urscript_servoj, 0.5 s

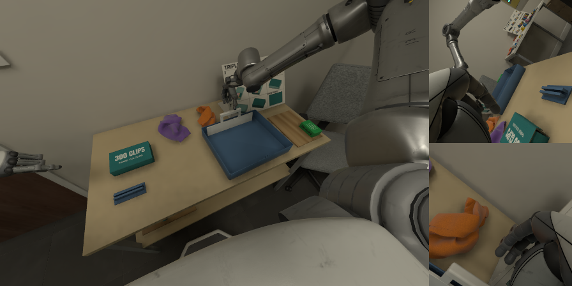R joints 111 68 -135 111 68 -29 72, 667 -316 153, -15 -2 -99, 98 10 -15, 63, tips 12 11 134, 25 91 135, 7 89 135, -11 89 131. L joints 78 83 -121 75 5 82 23, 553 418 152, 22 -52 -83, 38 82 -42, 50, tips 11 -6 134, 16 -96 135, 7 -47 80, -11 -44 71. Torso joints 676. Base. Camera 127 -26 589, 59 -23 -78, -36 -93 0
servoj([1.9446, 1.1827, -2.3584, 1.9385, 1.1921, -0.5105, 1.2515]) # right
rq_move(100) # right
set_thumb([0.012, 0.011, 0.134]) # right
set_index([0.025, 0.091, 0.135]) # right
set_middle([0.007, 0.089, 0.135]) # right
set_ring([-0.011, 0.089, 0.131]) # right
servoj([1.3587, 1.4452, -2.1077, 1.3114, 0.0865, 1.4235, 0.4025]) # left
rq_move(132) # left
set_thumb([0.011, -0.006, 0.134]) # left
set_index([0.016, -0.096, 0.135]) # left
set_middle([0.007, -0.047, 0.080]) # left
set_ring([-0.011, -0.044, 0.071]) # left
set_torso([0.676])
set_base([0.000, 0.000, 0.0000])

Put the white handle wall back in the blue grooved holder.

servoj([1.9309, 1.1858, -2.3519, 1.9393, 1.1727, -0.5095, 1.2642]) # right
rq_move(112) # right
set_thumb([0.013, 0.014, 0.134]) # right
set_index([0.025, 0.089, 0.135]) # right
set_middle([0.007, 0.088, 0.135]) # right
servoj([1.3568, 1.4438, -2.1079, 1.3102, 0.0872, 1.4236, 0.4011]) # left
rq_move(133) # left
set_thumb([0.012, -0.006, 0.134]) # left
set_middle([0.007, -0.047, 0.081]) # left
set_ring([-0.011, -0.043, 0.072]) # left
